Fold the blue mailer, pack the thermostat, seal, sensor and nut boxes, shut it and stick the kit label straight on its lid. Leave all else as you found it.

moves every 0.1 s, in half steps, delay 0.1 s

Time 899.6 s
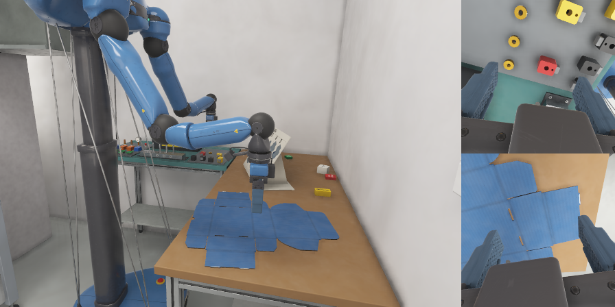C514 R521585441500600500492500400094e448536470 L467585711500600500492500400094e432536640

hold
L509494495499502496500
L522486486498506491500
L537474476497510484500
L552464468495512478500
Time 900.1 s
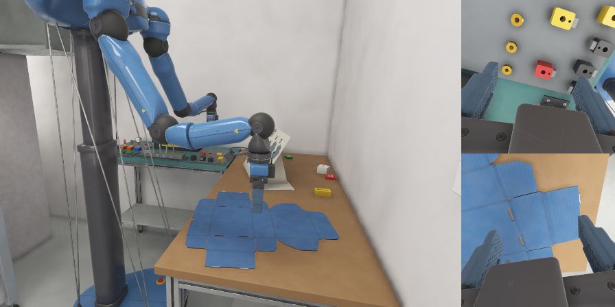C514 R521585441500600500492500400094e448536470 L470583709505600499489499401094e432536640

L559458465493516474500
L561456466493516474500
L562456468492516472500
L561454466492516472500
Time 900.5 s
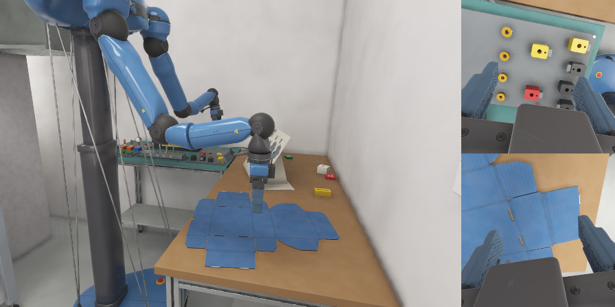C514 R521585440500600500492500400094e448536470 L483574702523597492477498403094e433537638

L562452465495516473500
L565452465495516473500
L556458470493514477500
L541468478494510481500
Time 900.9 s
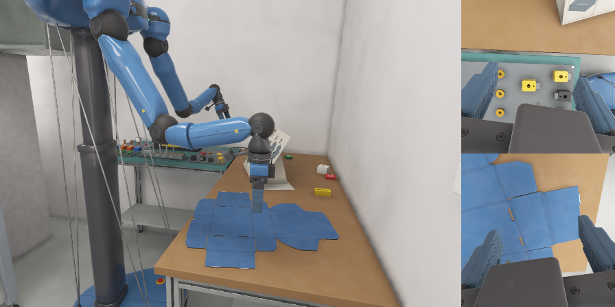C514 R521585441500600500492500400094e448536470 L497564694541590484465499406094e434537638

L525482486497506487500
hold
hold
hold
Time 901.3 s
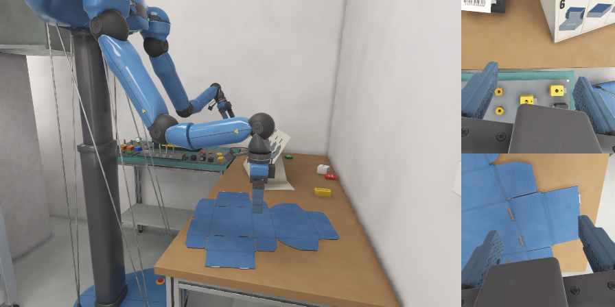C514 R521585441500600500492500400094e448536470 L502561692546587481462500408094e435536638

hold
L497500479500498500500
L495502454499494498500
L495504430500490497500
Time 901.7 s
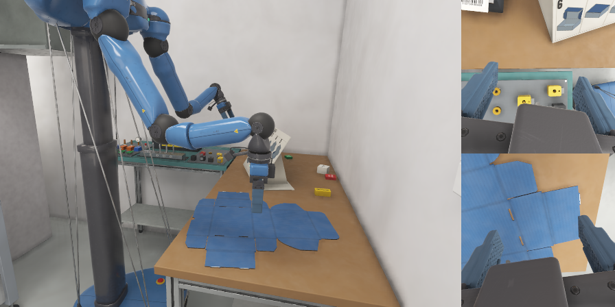C514 R521585441500600500492500400094e448536470 L501561689547586481463500407094e435537637

L494504413500488497500
L491506404499486496500
L491506404499486496500
L491506404497488497500
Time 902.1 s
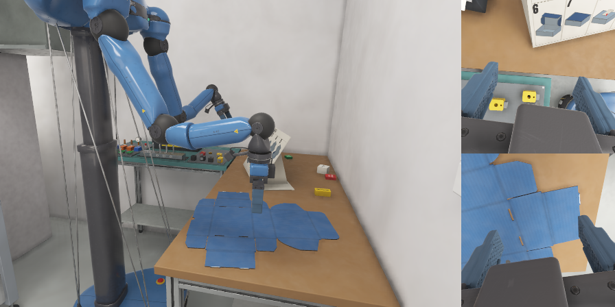C514 R521585440500600500492500400094e448536470 L500562669551585486473501404094e428545621

L494506405497488497500
L494508405499488496500
L496510403498488494500
L494510405498486494500
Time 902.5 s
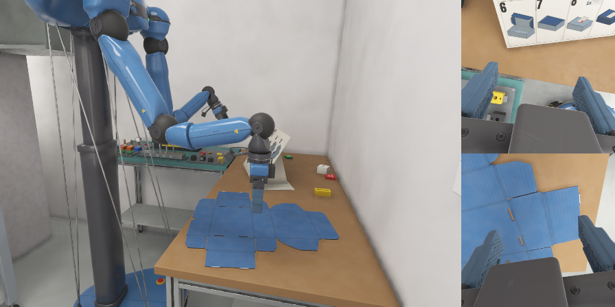C514 R521585441500600500492500400094e448536470 L498564648554584491482501402094e418550604

L493506406499486496500
L490504406499488496500
L488506410497488497500
L490506427497490497500
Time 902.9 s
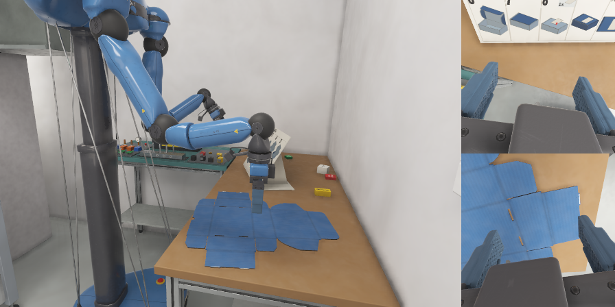C514 R521585440500600500492500400094e448536470 L496565627557582497493501400094e403550591

L495504449499494496500
L498502473
hold
hold
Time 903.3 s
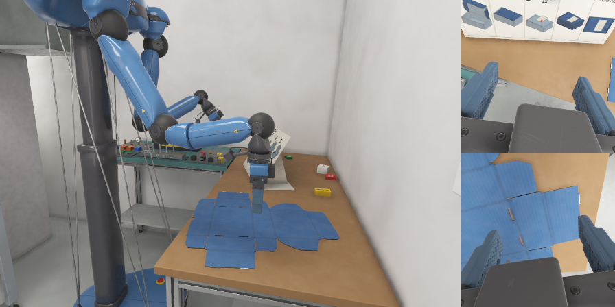C514 R521585440500600500492500400094e448536470 L495566617559581499497500400094e393548588

hold
L499502490501506502500
L500504479504514505500
L499506469505522506500
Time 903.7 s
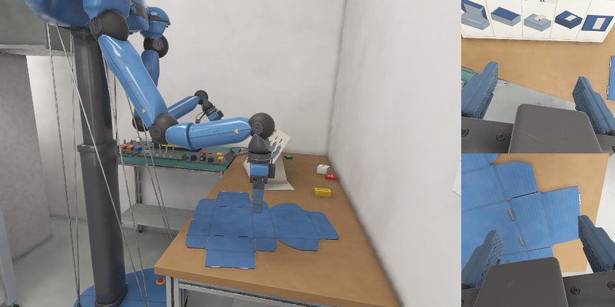C514 R521585441500600500492500400094e448536470 L495566616558581497494501400094e393548588

L499508462507526508500
L496508459508528509500
L496506461509530508500
L496506461508530506500
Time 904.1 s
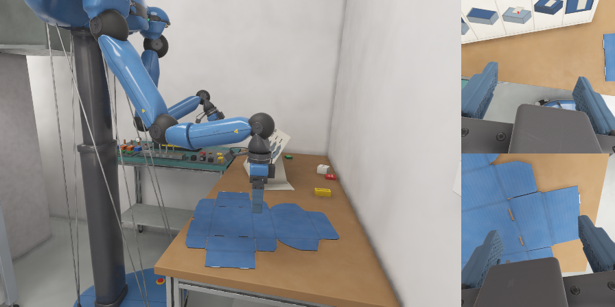C514 R521585441500600500492500400094e448536470 L495568608552585491474506404094e393549590

L496506461507530508500
L497506463507530508500
L497508463508530506500
L496510461509530508500
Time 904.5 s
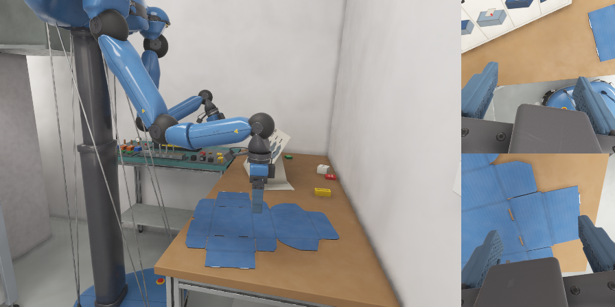C514 R521585441500600500492500400094e448536470 L494570599545588485452510413094e395549593

L496508461508530509500
L496508461507528508500
L494508463507528508500
L494506463508530509500
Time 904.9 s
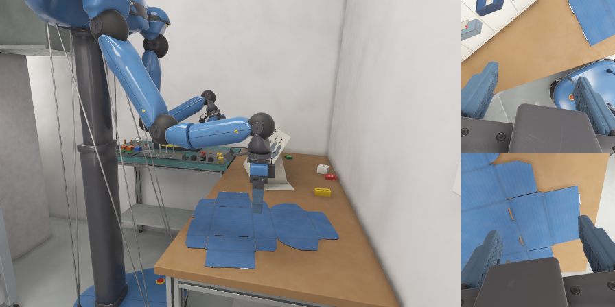C514 R521585441500600500492500400094e448536470 L493572591536592482433511427094e398550595

L494506463509530508500
L494508463508530506500
L497506463507530508500
L497506463508530509500
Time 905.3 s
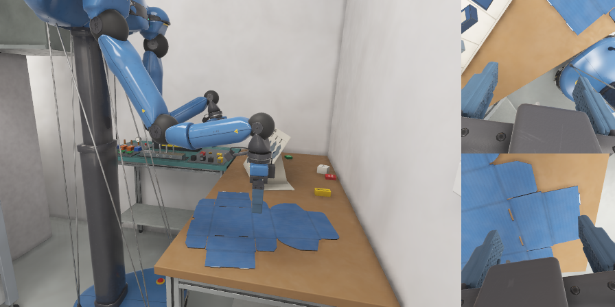C514 R521585441500600500492500400094e448536470 L492573582526595481417511445094e403550596

L497506463507528508500
L499508462507528508500
L499508462508530506500
L496506461509530508500
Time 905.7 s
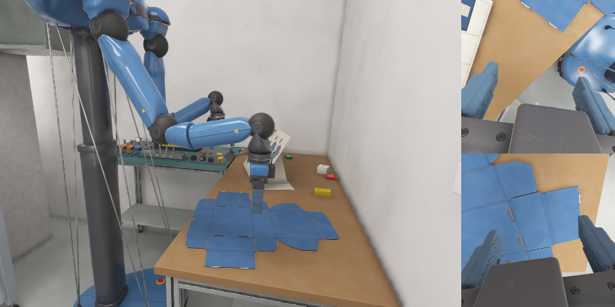C514 R521585441500600500492500400094e448536470 L492575574516597482407509465094e409550596

L496504464507528508500
L495504473505524506500
L496504483504516505500
L498502491503508503500
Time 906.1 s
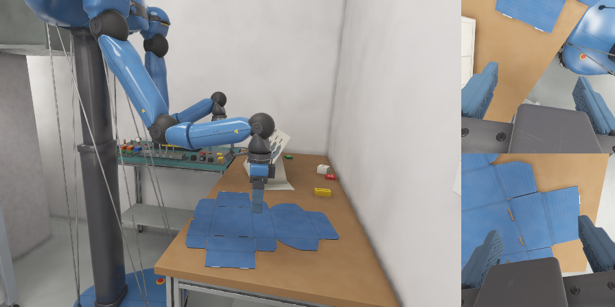C514 R521585440500600500492500400094e448536470 L490576567508599485401506485094e415550595

hold
hold
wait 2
R500498503 B500499500
R500498506 B501497500
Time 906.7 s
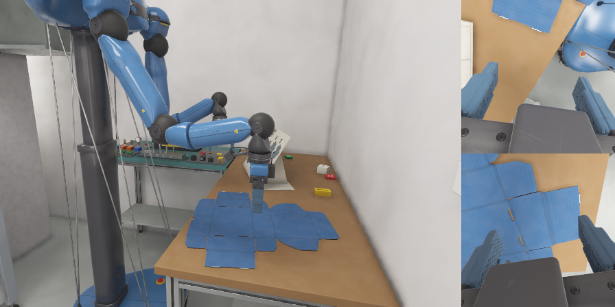C514 R521585441500600500492500400094e448536470 L490577566507599486401505487094e416550594

R498500507 B501496500
R497502508 B501495500
R496500511 B501494500
R499498514 B501493500
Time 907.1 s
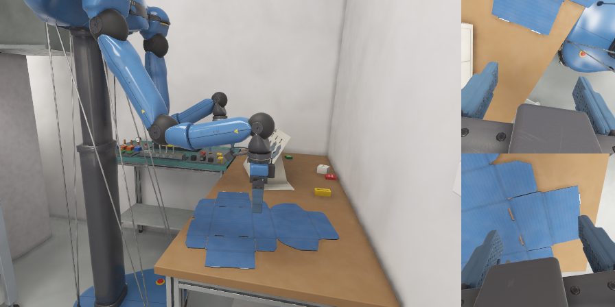C514 R521586441500600500492500400094e447537469 L491577565507599486401505487094e416550593

R499500517 B502492500
R496500520 B502491500
R497500521 B502490500
R497500521 B502489499
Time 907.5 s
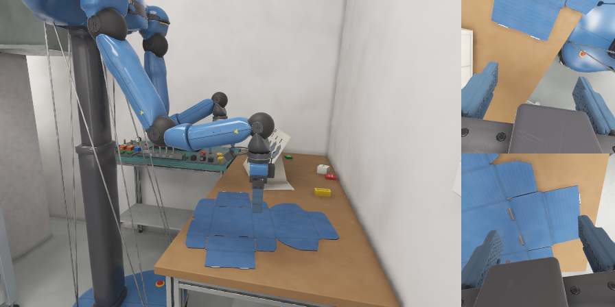C514 R521585441500600500492500400094e447538467 L491577561507599486401505487094e416550589

R497500524 B503487499
R495500525 B503487500
R495500525 B503486500
R495500528 B503486500
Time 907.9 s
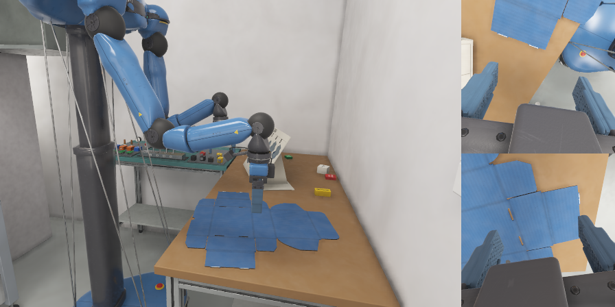C514 R521585440500600500492500400094e446539464 L492577555507599486401505487094e417550584

R496498530 B503485500
R496498532 B503485500
R496500532 B503484499
R495500531 B503484499
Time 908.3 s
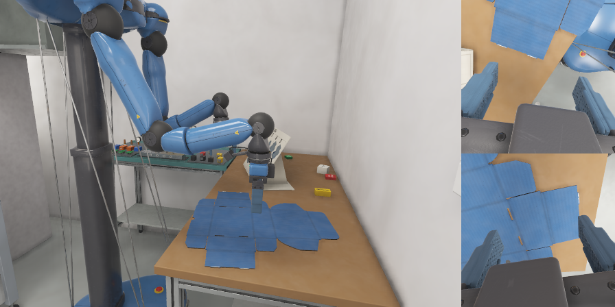C514 R521585440500600500492500400094e445540460 L493577549507599486401505487094e418550577

R495500531 B503484500
R496500532 B504484500
R495500534 B504484500
R495500534 B503484500
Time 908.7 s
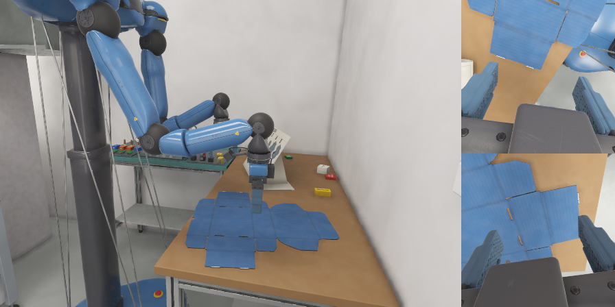C514 R521585440500600500492500400094e444541456 L494577541507599486401505487094e419550570

R495500531 B503484500
R495498531 B503484499
R495498528 B503485499
R495500528 B503485500
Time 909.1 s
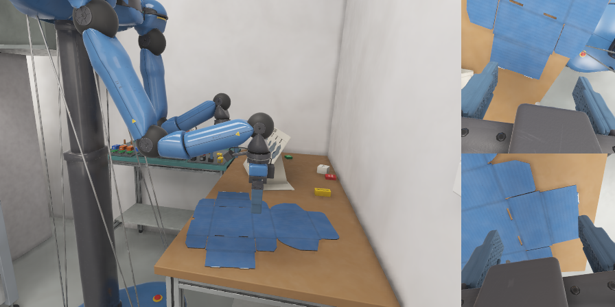C514 R521585440500600500492500400094e443542451 L495577534507599486401505487094e420550562

R496500530 B503486500
R496500530 B503486500
R497500527 B503487500
R497500524 B503488500
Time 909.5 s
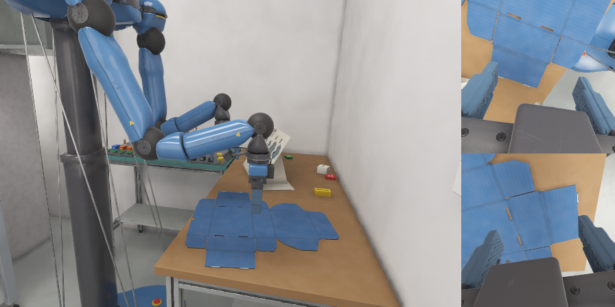C514 R521585439500600500492500400094e443543447 L495577527507599486401505487094e421550556

R497500521 B502489500
R496498520 B502490500
R496498520 B502491499
R497498518 B502492499
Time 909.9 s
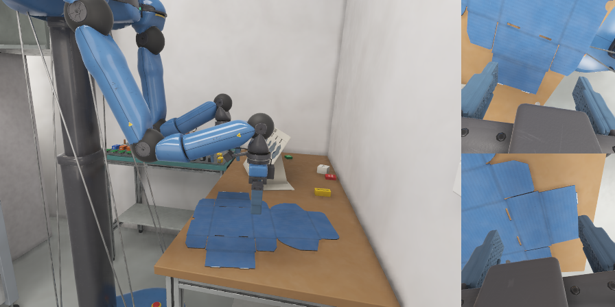C514 R521585439500600500492500400094e442543443 L496577522507599486401505487094e421550551

R499500514 B501493500
R499500511 B501494500
R498500510 B501495500
R498498507 B501497500
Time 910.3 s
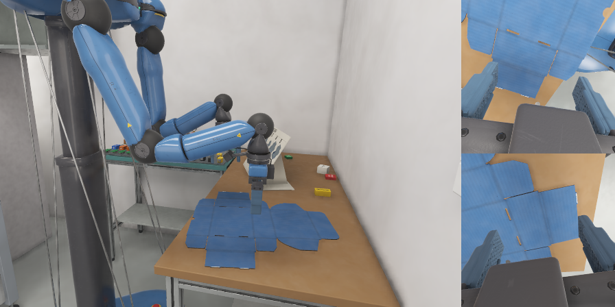C514 R521585439500600500492500400094e442544441 L496577519507599486401505488094e422550548

R498498504 B500498500
hold
R500500503
hold
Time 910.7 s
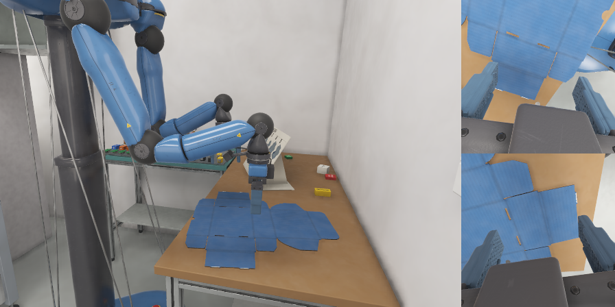C514 R520585439500600500492500400094e442544440 L497577518507599486401505488094e422550547

hold
hold
R500502500 L500502500
R500512500e500512500 L500512500e500512500
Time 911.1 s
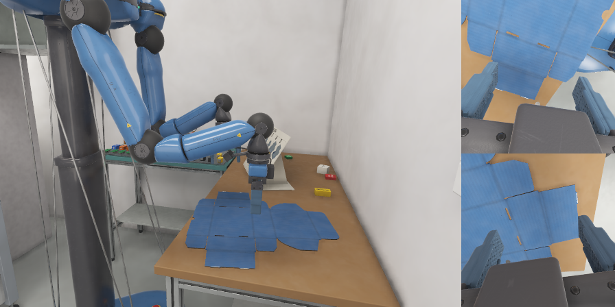C514 R521585439500600500492500400094e442544440 L497577518507599486401505488094e422550547

R500528500e500530500 L500528500e500530500
R500540500e500542500 L500540500e500540500
R500550500e497542500 L500550500e496542501
R500548500e497540500 L500548500e496540501
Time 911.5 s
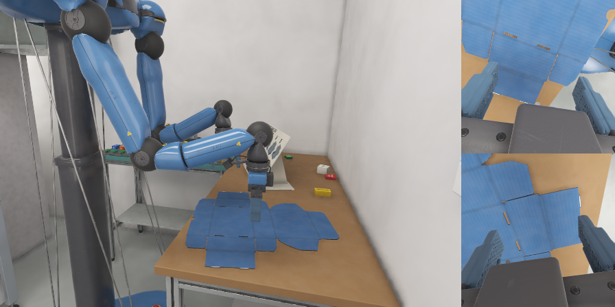C514 R521593439500600500492500400094e442549440 L497584518507599486401505488094e422556547

R500540500e500540500 L500540500e500540500
R500540500e500540500 L500540500e500540500
R500540500e500540500 L500540500e500540500
R497538500e500540500 L498538501e500540500
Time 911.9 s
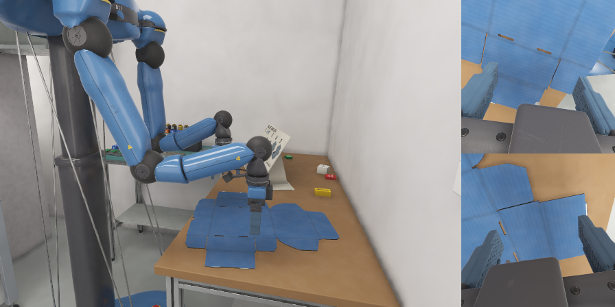C514 R521603439500600500492500400094e442558440 L497594518507599486401505488094e421565547

R497534500e500540500 L500534500e502540499
R500524500e503538500 L499524498e504538499
hold
R500500500 L500500500
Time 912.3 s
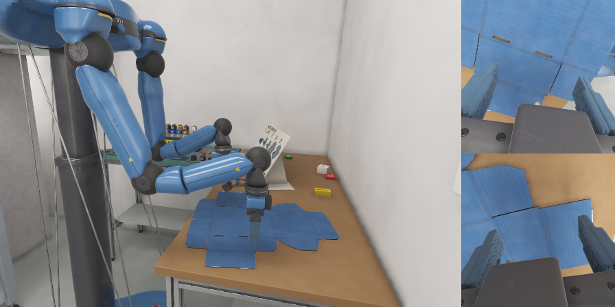C514 R521609439500600500492500400094e442567440 L496600518507599486401505488094e422573547

hold
L498502501
hold
L500502500500498500500
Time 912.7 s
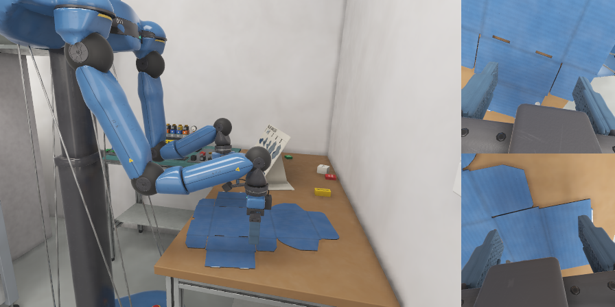C514 R520609439500600500492500400094e442567440 L496600518507599486401505488094e422574547

L500504494497494497500
L501506492496486495500
L501510486492478494500
L503512482491474492500
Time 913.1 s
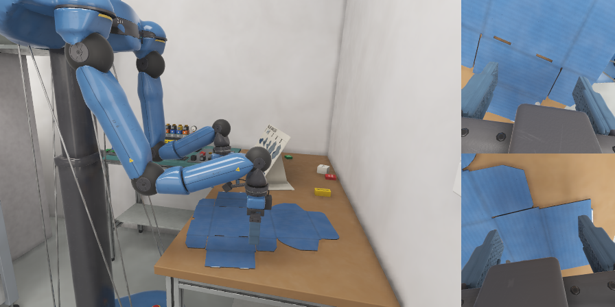C514 R521609439500600500492500400094e442567440 L497601517510598484402507480094e420574547

L501512480491472492500
R500500500 L503514482489470491500
L501514480491470489500
L501514480491470489500
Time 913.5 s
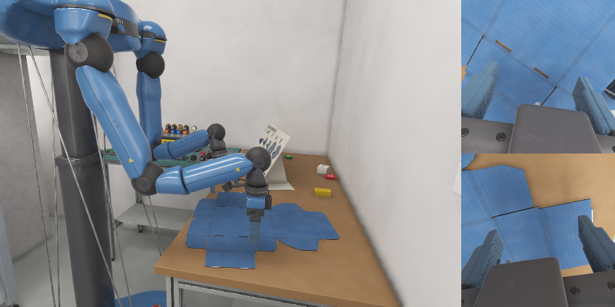C514 R520609439500600500492500400094e442567440 L497605512520596480410511458094e415574549

L501514480489470491500
L500514482491472492500
L501514483491472492500
L504514483489470491500
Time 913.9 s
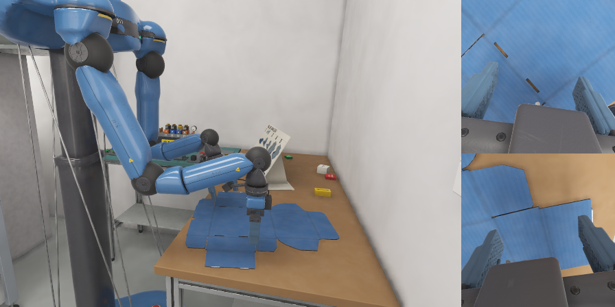C514 R520609439500600500492500400094e442567440 L498608508531593480423513438094e409574551

L504512483491470489500
L500512482491472489500
L500514482489472491500
L501514483489470491500
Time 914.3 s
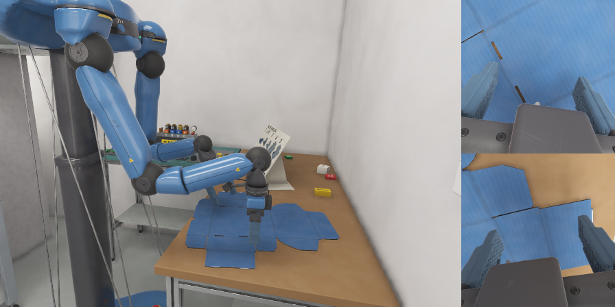C514 R521609439500600500492500400094e442567440 L498611504543589481440512421094e406573554

L501514483491470492500
L501514480491472492500
L503512482489472491500
L503512485489470491500
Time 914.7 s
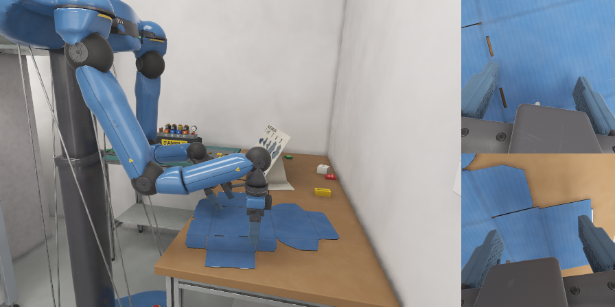C514 R520609439500600500492500400094e442567440 L499614500552584486460509409094e405573557

L503512485489470491500
L503512485491472492500
L501512486491472492500
L501514486492472491500
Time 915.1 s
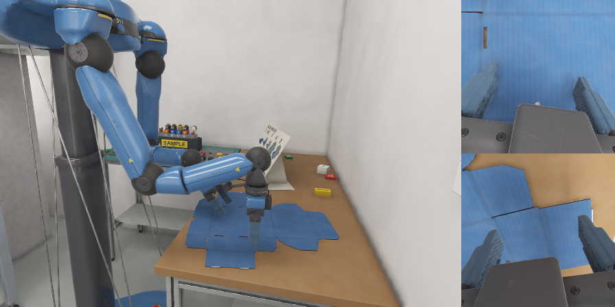C514 R520609439500600500492500400094e442567440 L499617497560580492482504402094e407573557

L501514489493478492500
L499512493495486497500
L500514497
L500516500
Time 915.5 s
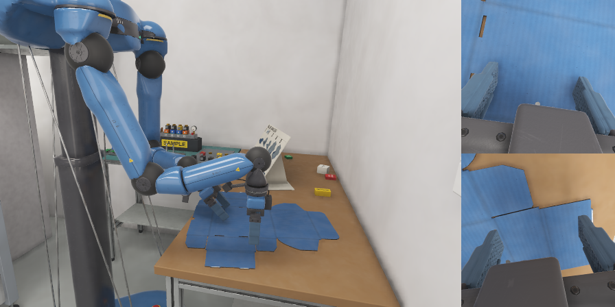C514 R521609439500600500492500400094e442567440 L499620495564577498497500400094e409573556

L500512500500500500500
L498508501
hold
hold
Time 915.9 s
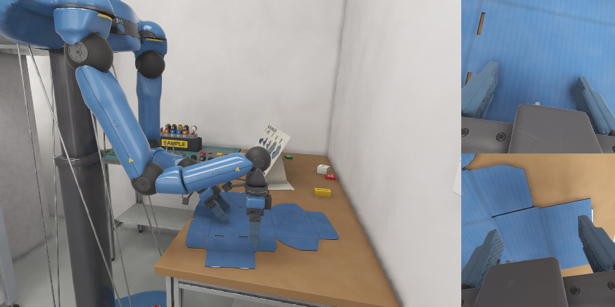C514 R520609439500600500492500400094e442567440 L500621495565576498497500400094e410573556

L497510500
hold
L494510500
L489510499
L482510500
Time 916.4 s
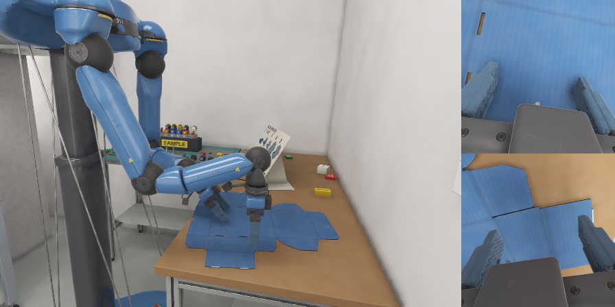C514 R520609439500600500492500400094e442567440 L499621494565576498497500400094e410573556

L476510500
L472510501
L470510505
L473510505
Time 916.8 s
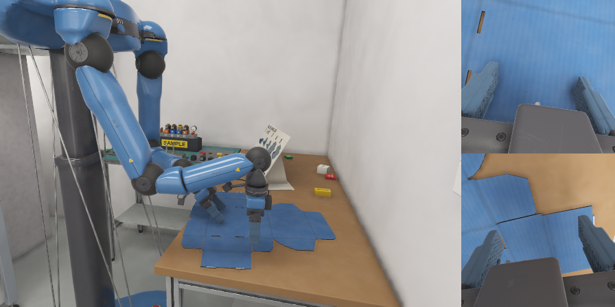C514 R520609439500600500492500400094e442567440 L495621494565576498497500400094e409573558

L474510504
L477510504
L481510503
hold
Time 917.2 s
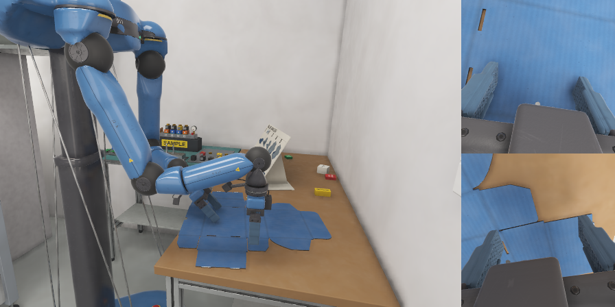C514 R520609439500600500492500400094e442567440 L491621494566575498497500400094e408573561

hold
hold
R517506507
R537510516503502500500
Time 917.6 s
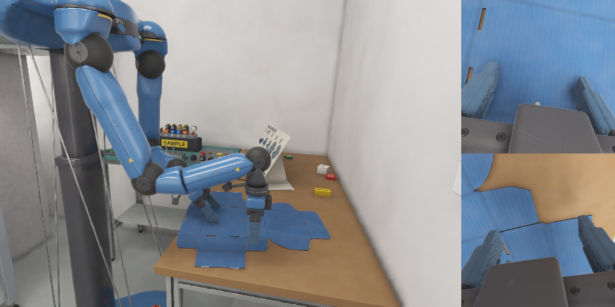C514 R521609439500600500492500400094e442567440 L490621494565576498497500400094e407573562

R561512522504504499500 L495510504
R576514524504506499500
R586514529504506499500
R586514532504506499500
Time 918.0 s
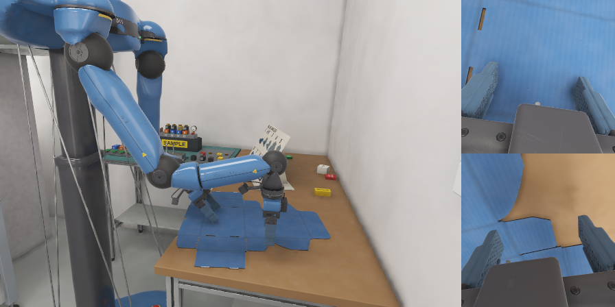C514 R535612444500600503488503401094e453562441 L490621494565576498497500400094e407573562

R583516532504506499500
R577518528504504499500
R562522520
R544526515
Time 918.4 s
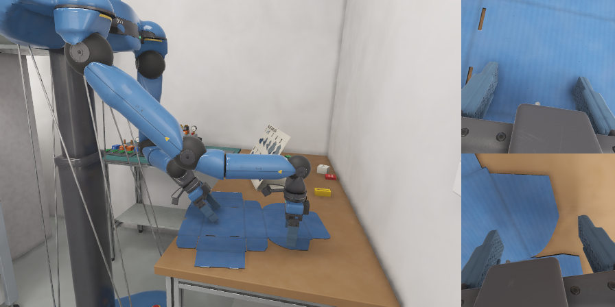C514 R552617450500600506485506401094e471548443 L490621494565576498497500400094e407573562

R532522509
R522514504
hold
hold
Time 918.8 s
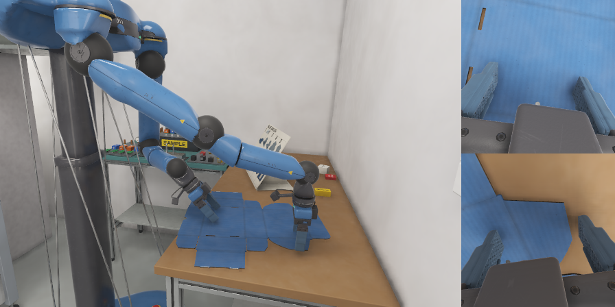C514 R558621452500600506485506401094e484533445 L490621494565576498497500400094e407573562

hold
hold
R500500500500502500500
hold
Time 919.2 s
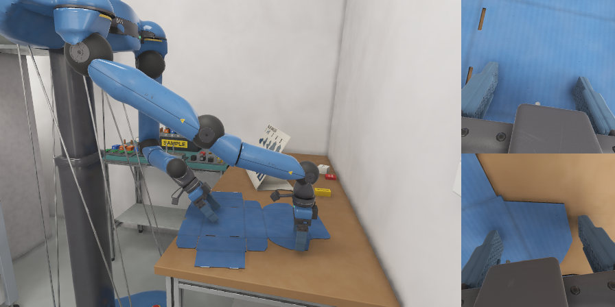C514 R558621452501600506485506401094e484532445 L490621494565576498497500400094e407573562

hold
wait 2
R501502502500496500500
R498502501500494500500
R495504504500490500500
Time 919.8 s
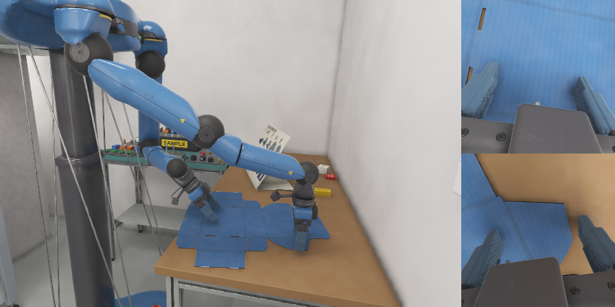C514 R558621452500600506485506401094e484532445 L490621494565576498497500400094e407573562

R493508504500488500500 L497512505
R494506505502488499500
R494506505502488499500
R497508503500490500500
